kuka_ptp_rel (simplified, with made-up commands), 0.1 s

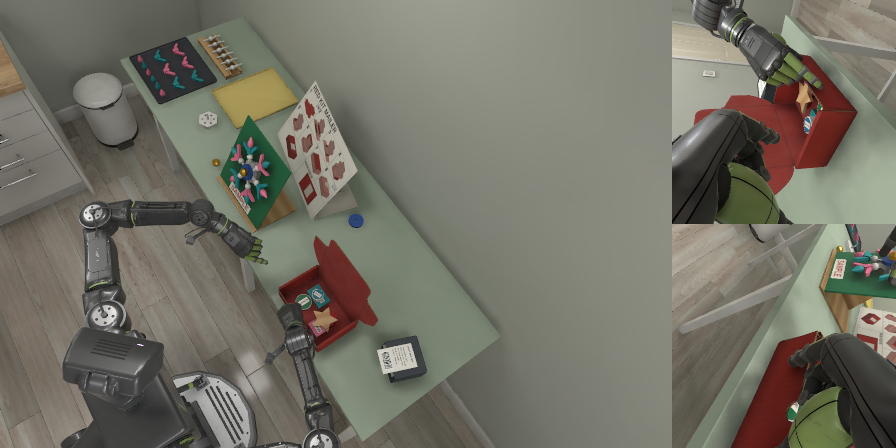R joints 93 28 -105 101 80 -35 -19, 495 20 910, 38 0 -93, 0 100 0, 71, tips 15 -12 123, 15 105 124, 6 43 74, -10 40 66, -21 39 59. L joints 85 76 -81 109 115 -44 -83, 500 260 1019, 64 -9 -77, 5 100 -7, 71, tips 15 12 123, 15 -104 124, 6 -43 74, -10 -40 66, -21 -39 60. Torso joints 398. Base. Camera 224 -346 2444, 34 34 -88, 82 -57 10

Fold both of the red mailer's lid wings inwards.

R: PTP_REL {A1 0.43, A2 0.75, A3 0.10, A4 1.31, A5 -0.94, A6 -0.14, A7 0.99}
R: GRIP(72.1)
L: PTP_REL {A1 -0.33, A2 -0.31, A3 0.27, A4 -0.67, A5 0.44, A6 0.47, A7 -0.94}
L: GRIP(70.9)
